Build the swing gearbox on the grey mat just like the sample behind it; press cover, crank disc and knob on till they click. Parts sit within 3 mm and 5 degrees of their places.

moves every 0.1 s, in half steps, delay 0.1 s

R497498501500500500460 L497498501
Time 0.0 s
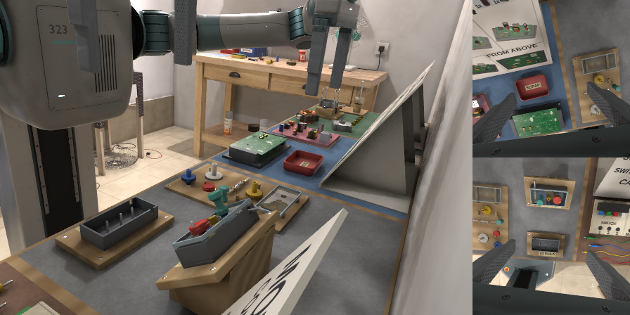C522 R472516353500600500443500418128e416487302 L549532429500600500442500418128e548501505

R501504513500506500460e503494503 L507492514e497488512
R507514531500518500460e505478509 L521482534e491468537
R514528555500528500460e508458516 L535474553e485452557
R519538575500532500460e513438527 L539470563e482446564
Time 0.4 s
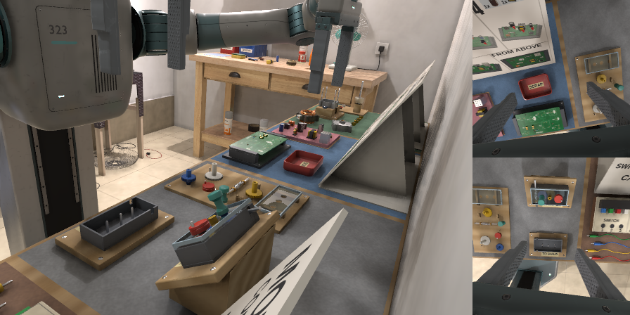C522 R473518356500600500438500422074e416485303 L551531432500600500442500418128e548499508

R524546590500532500467e529442535 L541470564e479448563
R527552597501532498500e550462542 L542470562e477450557
R528556602501532498500e566486544 L532476548e483462543
R528558602501532498500e576498546 L517484526
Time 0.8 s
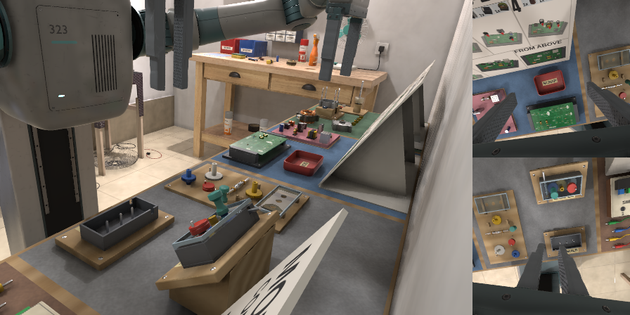C522 R478527371500600499423499436026e421475309 L559526443499600500442500418128e544490520

R528560602501532498500e580504552
R528562602503534499500e581506557
R528564602503534499500
R526566599503532499500
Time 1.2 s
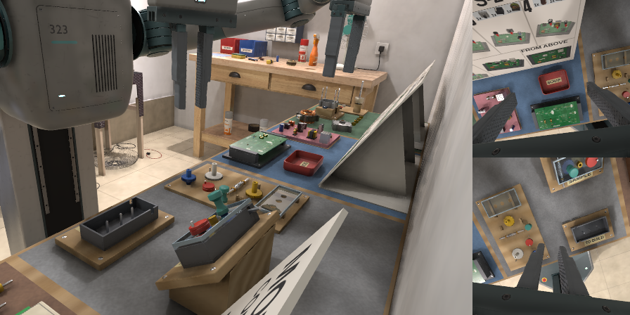C522 R483538390500600499412499453026e435474318 L561525445500600500442500418128e542487523

R528570596501532498500
R527572593501532498500
R526576590501532498500
R522580589501532498500
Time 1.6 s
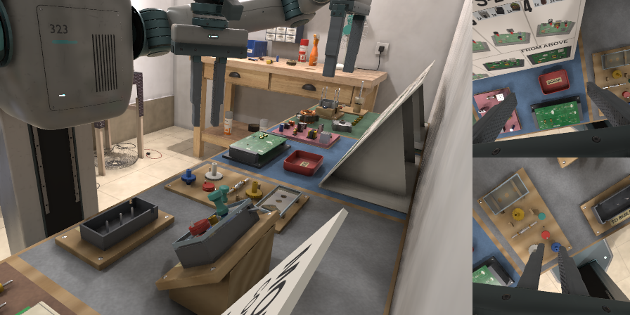C522 R488551407499600499404499471026e449477330 L561525445500600500443500418128e542487523

R518582578501532498500e559534563
R515582564501532498500e549534555
R510574543501530498500
R505562524503526499500
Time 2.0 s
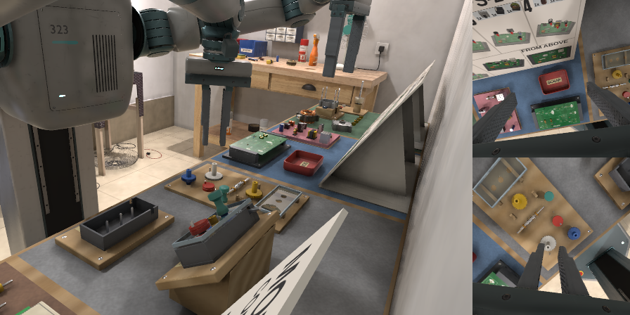C522 R492565420499600499400499491026e460483342 L561525445500600500443500418128e542487522

R502542512503520499500
hold
hold
L497498501
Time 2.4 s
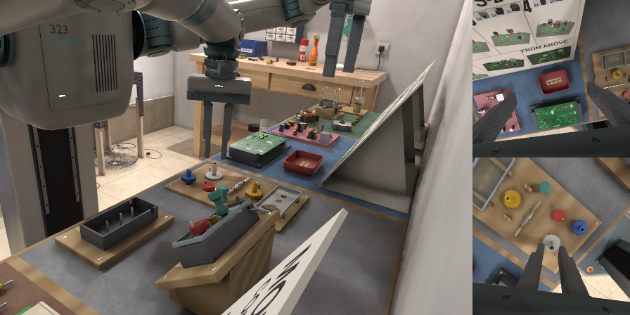C522 R493572422500600500400500502026e463487345 L561525445500600500442500418128e542487522

hold
hold
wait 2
R494498498 L494496500
hold
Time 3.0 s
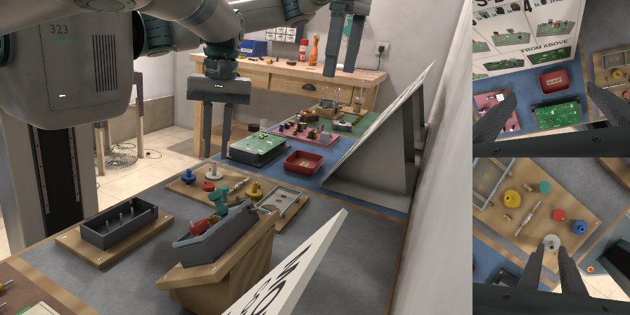C522 R493572423500600500400500502026e463487345 L561525445500600500443500418128e542487523

hold
hold
R497500501
R497514501
R499528502499500497500
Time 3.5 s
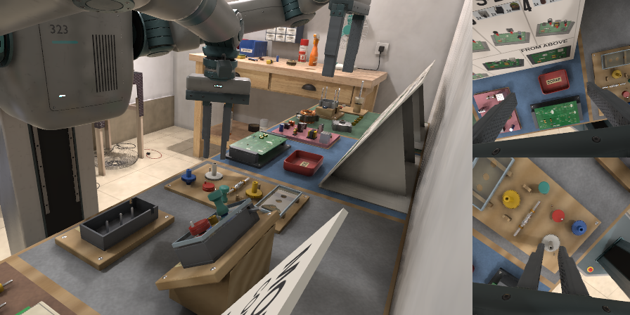C522 R493572422500600500400500502026e463487345 L560525445500600500443500418128e542487523

R500534500
R498528499
R498516499500500500500
L496496498
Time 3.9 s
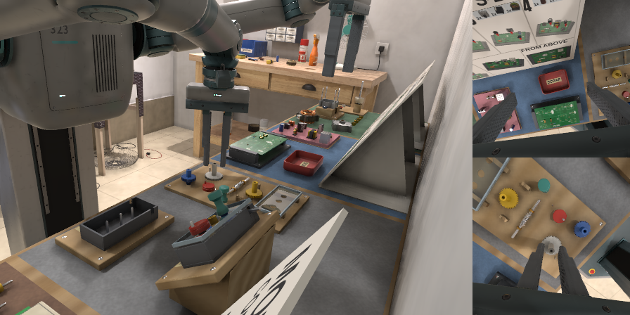C522 R493578422501600499400501502026e464490345 L560525445500600500443500418128e542487523

R498500499
R498498499500500500474
hold
hold
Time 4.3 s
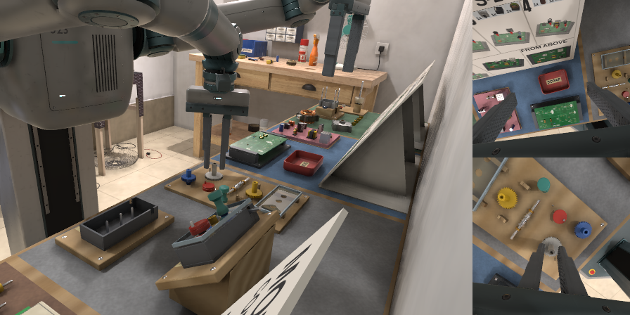C522 R493579422500600499400500502010e464491345 L560525445500600500443500418128e542487522

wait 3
R496482500500502500500
R496466498
R491444490501506498500
R483434474500508500500
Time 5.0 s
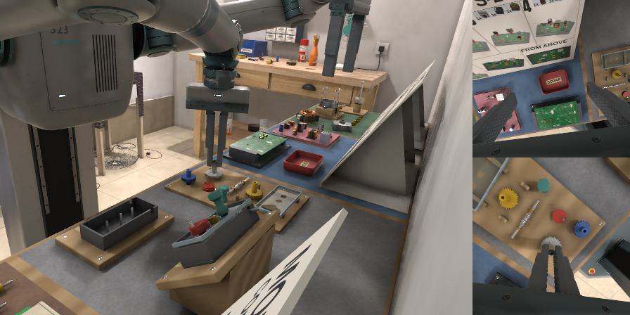C522 R493576422500600499400500503010e464490345 L560525445500600500443500418128e542487522

R464442444500510500500
R445460417500510500500
R433480399500510500500e423484408
R430492391499510502500e416492405
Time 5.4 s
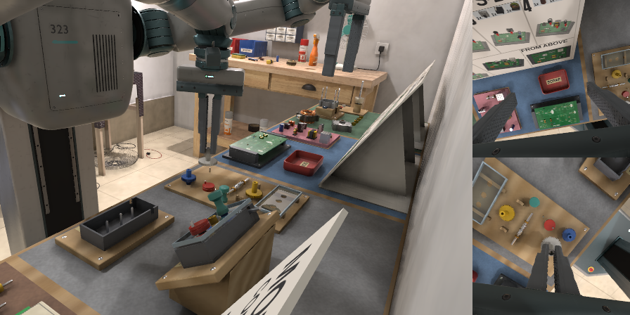C522 R488567414501600500400501508010e457483337 L560525445500600500442500418128e542487522

R430498391499512502500e410498407
R432500392499512502500e405504409
R429500393499510502500e397506413
R429498393499510502500
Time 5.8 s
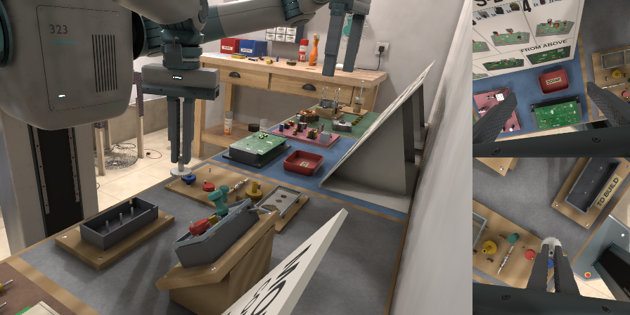C522 R476566395501600500401501515010e440482320 L560525445500600500443500418128e542487523

R429498393499510502500
R431498394497510501500
R434500402497510501500
R440500413497510501500e394512452
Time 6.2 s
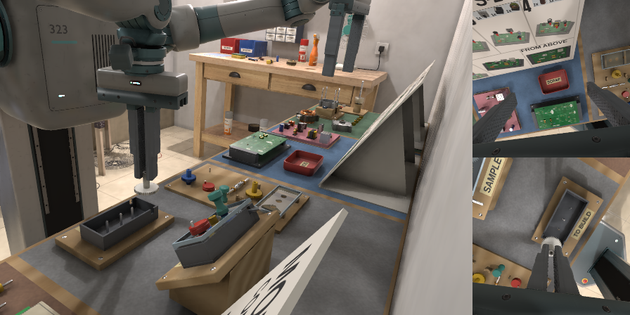C522 R464566376501600500402501521010e420484305 L560525445500600500442500418128e542487523

R453504431499510502500e411512464
R465506449500508500500e436512478
R480506470500506500500
hold
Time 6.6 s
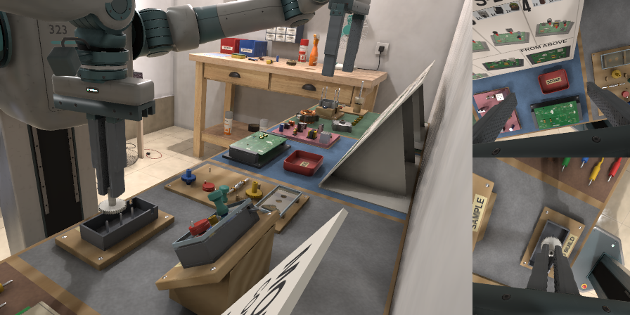C522 R455567363500600500404500527010e402487298 L560525445500600500443500418128e542487523

hold
hold
hold
hold
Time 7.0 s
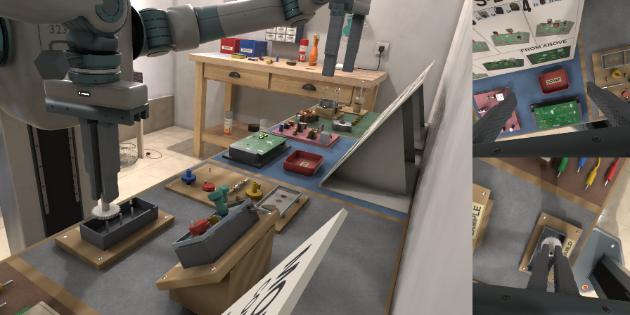C522 R454567361500600500404500528010e400487297 L560525445500600500443500418128e542487523

hold
R499498502
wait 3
R498508499
R498518499
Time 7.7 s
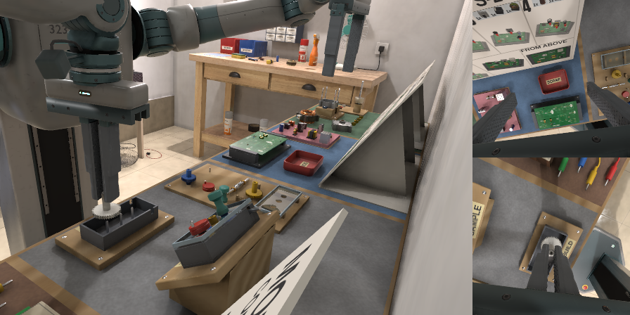C522 R455567361500600500404500528010e401487297 L560525445500600500442500418128e542487523

R498526499
R498526499
R496528500
R496528500
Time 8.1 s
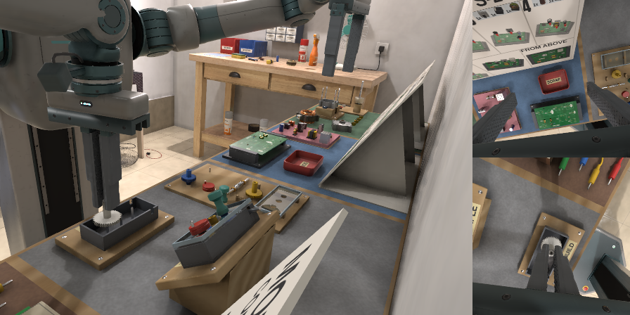C522 R455571361500600500404500528010e401490297 L560525445500600500443500418128e542487523

R497528501
R497524501
R497516501
hold
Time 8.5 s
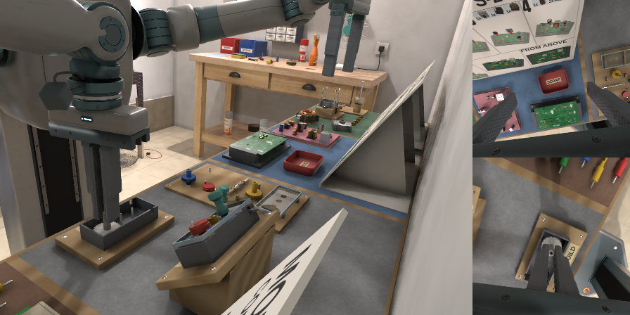C522 R454576361500600499404500528010e402493296 L560525445500600500443500418128e542487523

hold
hold
R497502501499500502514
R497502501499500502507
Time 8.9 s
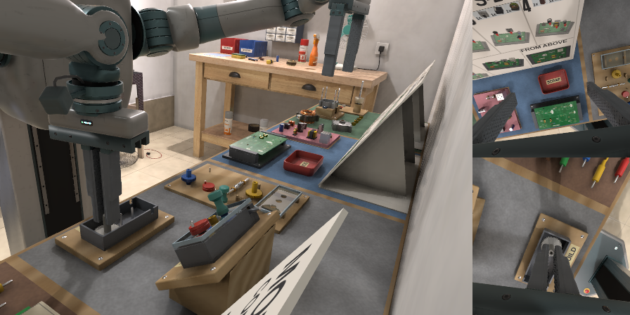C522 R454577361501600499404501528010e402494296 L560525445500600500443500418128e542487523

hold
hold
hold
hold
R499482502
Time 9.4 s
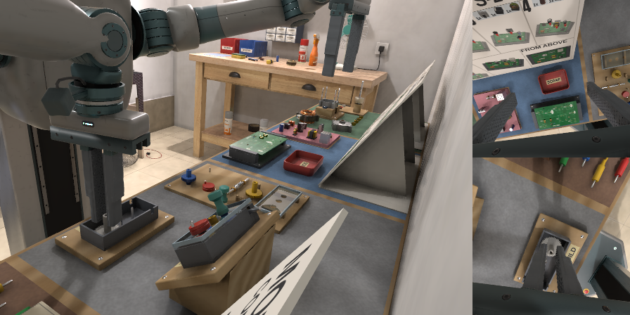C522 R454577361500600499404500528017e403494296 L560525445500600500443500418128e542487523

R503468503
R522460515e524470514
R544464531e553470524
R568476550e588476538
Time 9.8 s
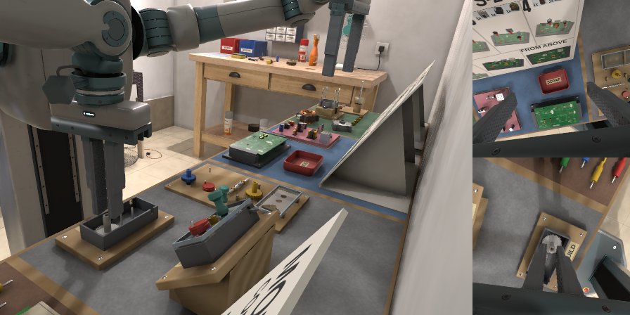C522 R456573361500600499404500528017e404491297 L560524445500600500443500418128e542487523

R585488563500500500509e606484548
R596496567
R597498570
R597498570
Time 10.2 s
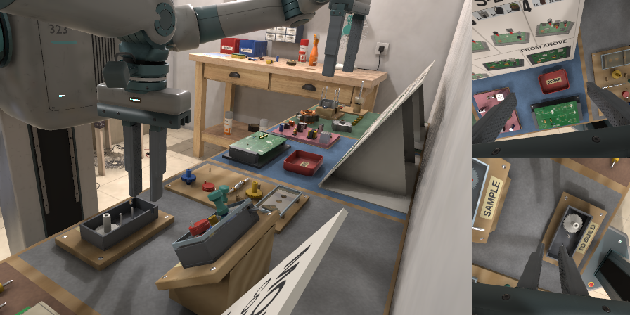C522 R470570371499600499404500528026e421487305 L560525445500600500443500418128e542487523

R597498570
R599498571e593506568
R599498571e589506573
R597500570e582504574
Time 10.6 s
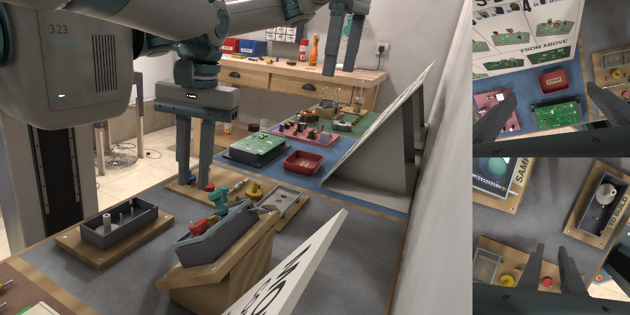C522 R487570384499600499404499528026e439488317 L560525445500600500443500418128e542487523

R596500567
R589502562
R581504555502500496500
R562508543
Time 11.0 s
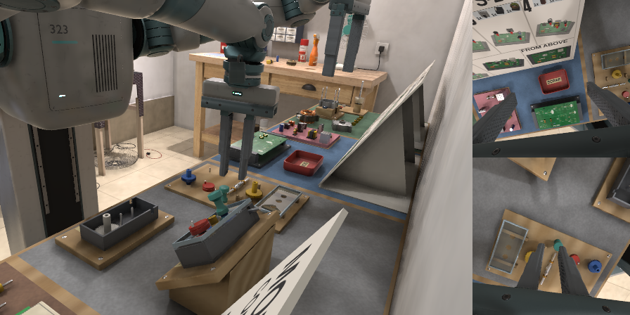C522 R505570396499600499404499528026e454489331 L560525445500600500443500418128e542487523

R544512529
R524510516
hold
R502500501
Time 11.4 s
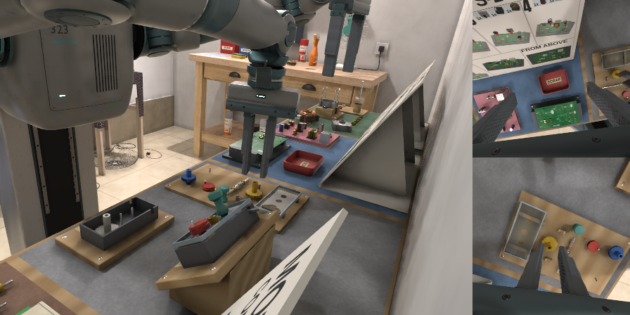C522 R514572402499600500404500528026e460491338 L560525445500600500443500418128e542487522

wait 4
R496498498
hold
hold
hold
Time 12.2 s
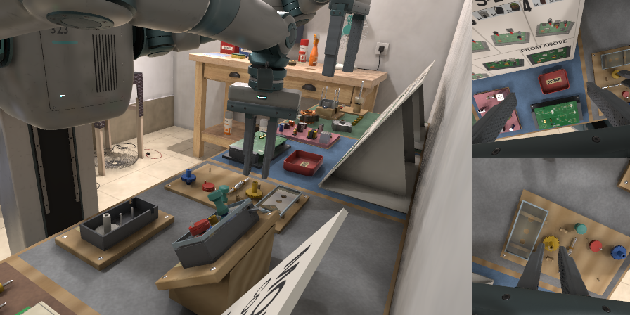C522 R515572402500600500404500528026e460492338 L560525445500600500443500418128e542487523

R498514499
R498530499
R496536498
R498530499
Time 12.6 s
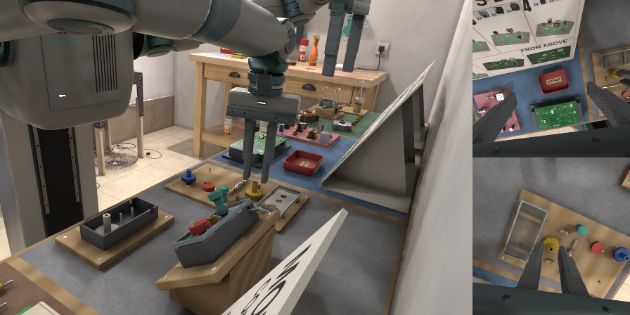C522 R515576402500600500404500528026e461493338 L560525445500600500443500418128e542487522

R498518499
hold
R496500498500500500500
R496498498500500500474
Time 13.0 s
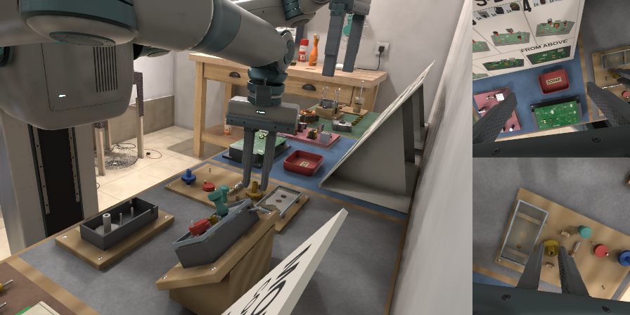C522 R515579402500600500404500528026e461496338 L560525445500600500443500418128e542487522

hold
hold
hold
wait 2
R497480501500502500500
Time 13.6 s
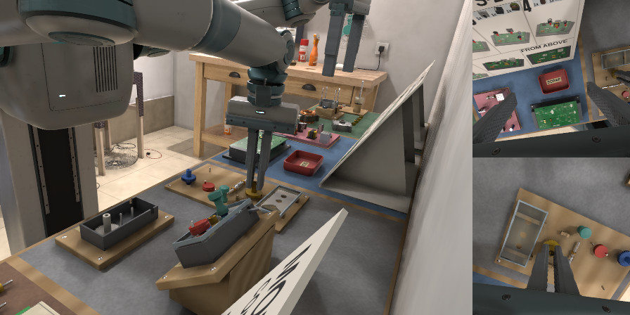C522 R515579402500600500404500528010e461496338 L560525445500600500443500418128e542487523

R496462498500504500500
R484440491500506500500
R467432480500510500500
R434444460500512500500e451460450
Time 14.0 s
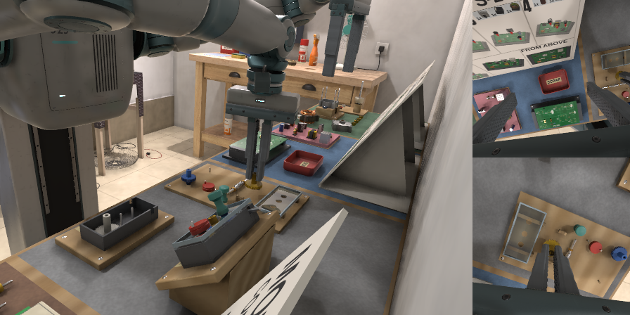C522 R514572401500600500405500531010e460493338 L560525445500600500443500418128e542487522

R406466440500512500500e432466429
R387486428499512502500
R381496426501512503500
R381500426501512503500
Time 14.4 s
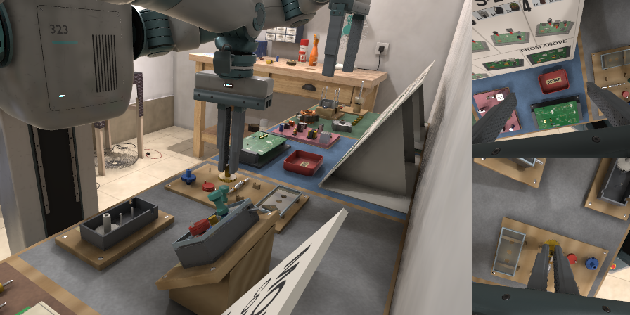C522 R498567391501600499407501538010e449486326 L560525445500600500442500418128e542487522

R381500427499512502500
R381498427499512502500e398496428
R381498427499512502500e390496431
R387498432501512503500e389500438
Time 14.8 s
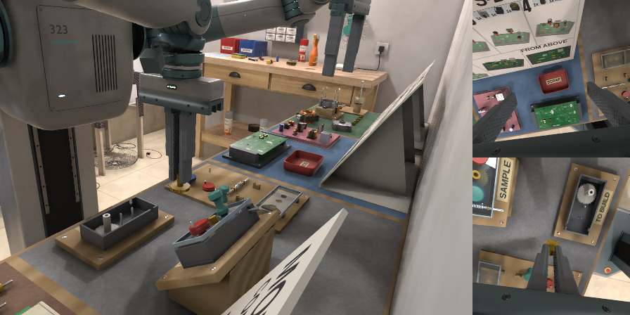C522 R477566378501600499410501544010e431485312 L560525445500600500443500418128e542487523

R398500439501512503500
R418506452499510502500
R439508464499508502500
R465506479
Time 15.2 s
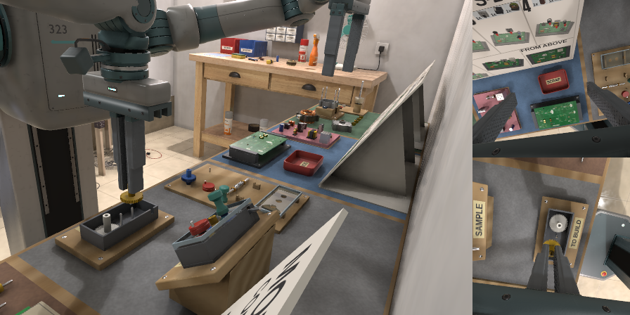C522 R461567368501600500414501550010e412485301 L560524445500600500443500418128e542487523

R484502491499502502500
R494500498
hold
hold
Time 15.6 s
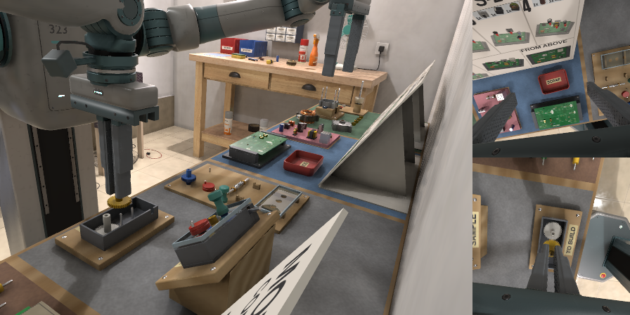C522 R458568366499600499414500552010e408486299 L560525445500600500443500418128e542487523

R497508501
R499518502501502498500
R499524502
R499524502
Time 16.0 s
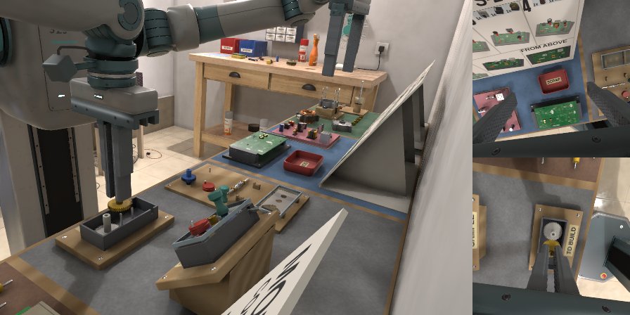C522 R458570366500600499415500552010e408487299 L560525445500600500442500418128e542487523

R497526501
R497530501
R496530500e505518498
R497526501e508514501
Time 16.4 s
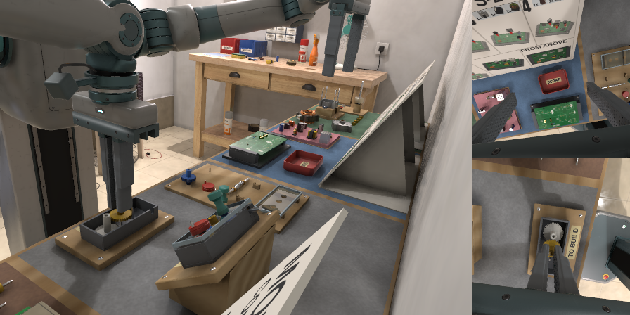C522 R458575366500600499415500552010e409491299 L560525445500600500442500418128e542487523

R497516501
hold
hold
hold
R497502501500500500515
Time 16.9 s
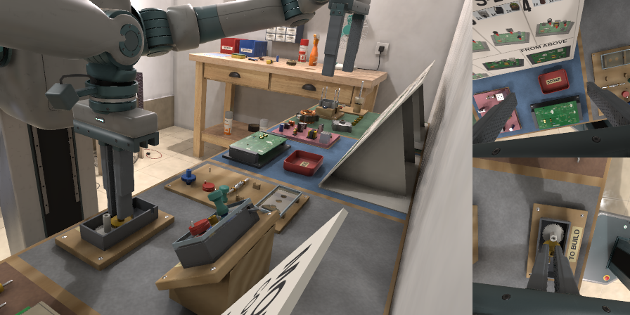C522 R458577366500600499415501552010e410492299 L560525445500600500443500418128e542487523

R497502501500500500507
hold
hold
hold
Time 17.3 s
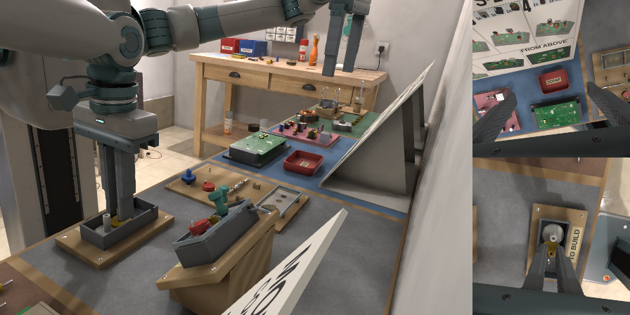C522 R458578366500600499415500552017e410492299 L560525445500600500443500418128e542487523

hold
R498484499
R500470504
R510460523
R522460548
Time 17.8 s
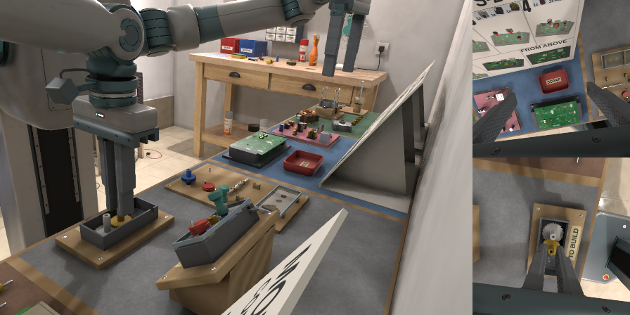C522 R458575367500600500415500552017e410491299 L560525445500600500443500418128e542487523

R534470575e583470545
R544484594500500500509e605476560
R548494604e614482570
R549498608e613492577
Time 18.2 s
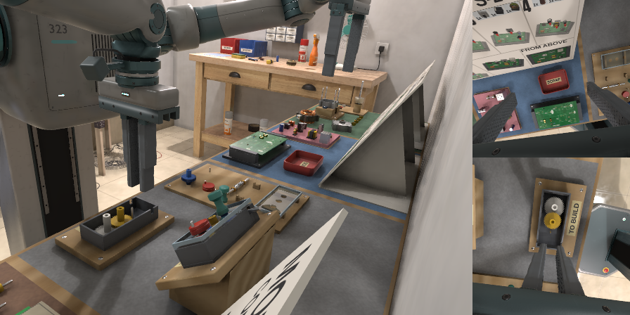C522 R465570380500600499415501552026e422485306 L560525445500600500443500418128e542487523

R549498608e608494581
R547500608e600498584
R545502601e588500581
R539506589e574506573
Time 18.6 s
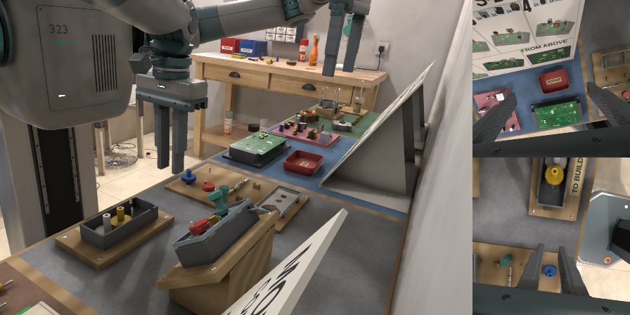C522 R474570399500600499415500552026e442483321 L560525445500600500442500418128e542487523

R530510569e556510558
R521514550503498499500e539512542
R511512526e520512519
R502506512e510510508
